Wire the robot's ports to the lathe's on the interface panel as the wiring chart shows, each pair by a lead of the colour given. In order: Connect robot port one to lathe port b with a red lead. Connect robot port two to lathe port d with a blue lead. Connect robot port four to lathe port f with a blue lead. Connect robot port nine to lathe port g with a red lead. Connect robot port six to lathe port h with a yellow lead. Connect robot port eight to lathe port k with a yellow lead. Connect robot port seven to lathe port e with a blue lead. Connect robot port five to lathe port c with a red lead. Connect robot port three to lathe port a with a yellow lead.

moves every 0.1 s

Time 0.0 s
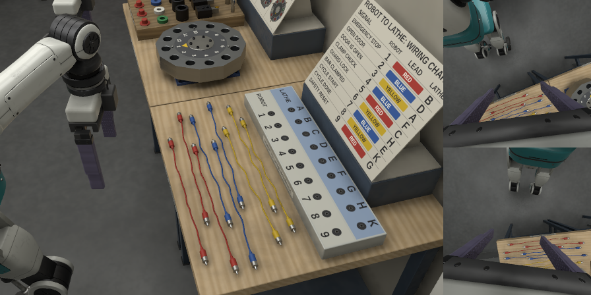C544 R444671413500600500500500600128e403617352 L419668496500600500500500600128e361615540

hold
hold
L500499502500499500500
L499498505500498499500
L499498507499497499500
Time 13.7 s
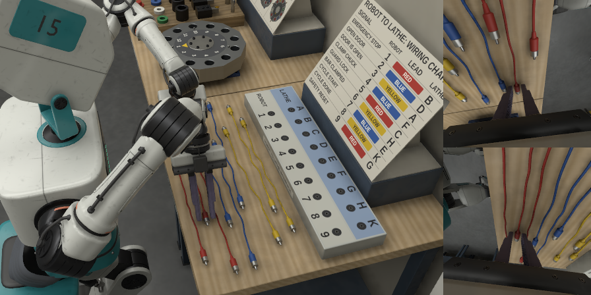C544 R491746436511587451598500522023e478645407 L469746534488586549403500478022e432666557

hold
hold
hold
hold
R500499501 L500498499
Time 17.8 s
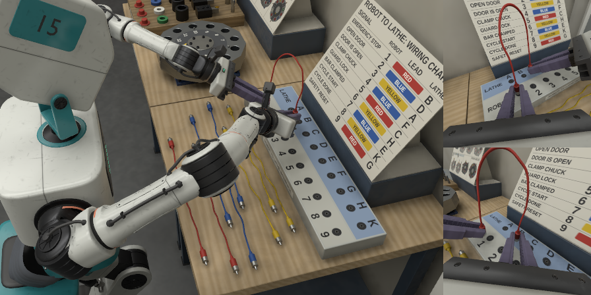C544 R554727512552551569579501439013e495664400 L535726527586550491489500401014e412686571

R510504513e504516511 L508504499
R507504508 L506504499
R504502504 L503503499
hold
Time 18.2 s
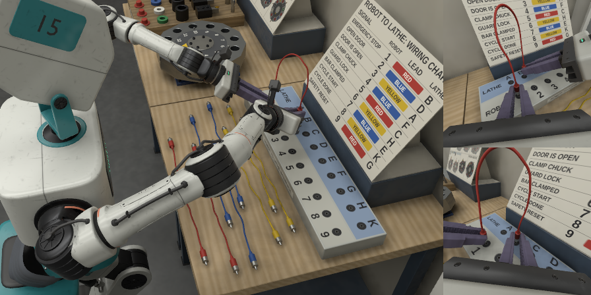C544 R557729517552550569579500439013e496669404 L538728527586550491489500401014e415686570

hold
hold
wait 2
R500502501500500499500 L500501500
R501504501501500499500 L500503499499500499500
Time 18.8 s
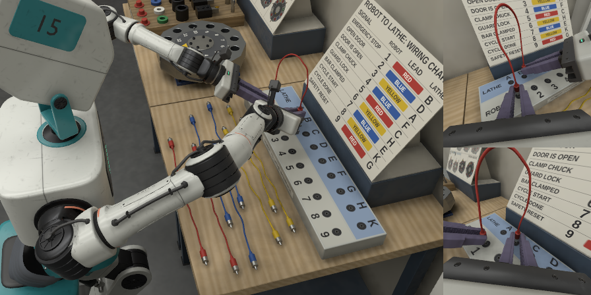C544 R557729517553550569579500439013e496669404 L538728527586550491489500401014e415686570

R500507501 L501506499
R500508500 L500508500e500499500
R500510500 L500510500e501501500
R500513500 L499513500
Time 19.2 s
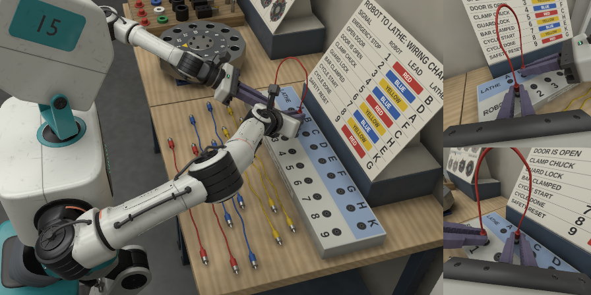C544 R557731517553548570579500439013e498673404 L538731526587548490489500401014e415687570

R500516500 L500516500
R500519500 L500519500
R500519500 L500519500
R500516500 L500516501
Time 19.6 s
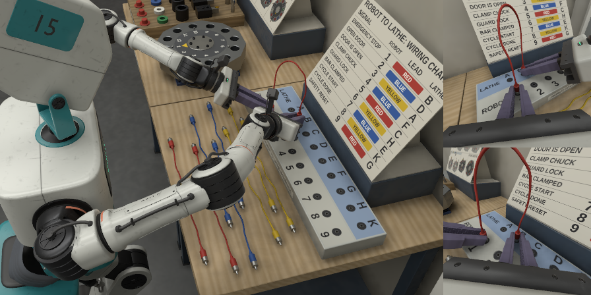C544 R557733517554547570579500439013e499676403 L538733526588547490489500401014e415689570

R500509500 L500509501
R500503500 L500503500
R500500500e495490504 L500500500
R500498500e496492504 L500498500
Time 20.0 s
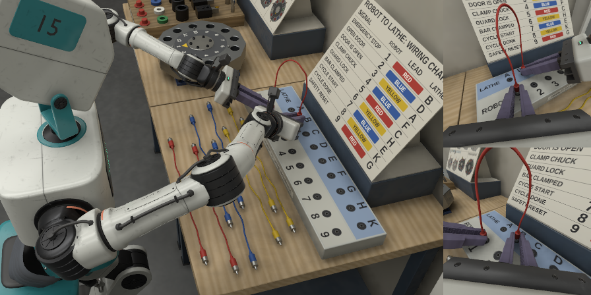C544 R557733517553549570579500439013e498674403 L538733526587549490489499401014e415688570

hold
hold
hold
R500497499500500499510 L499497500500500500510
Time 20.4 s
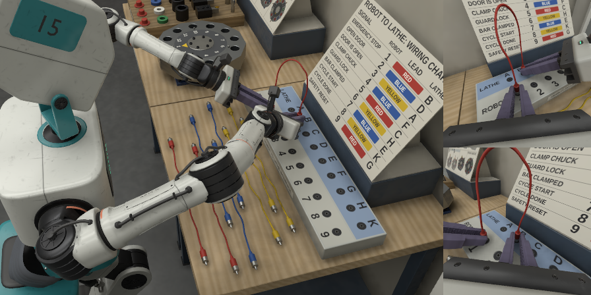C544 R557733517553549569579500439013e498673404 L538733526586550490489499401014e415688570

hold
hold
hold
L499501500
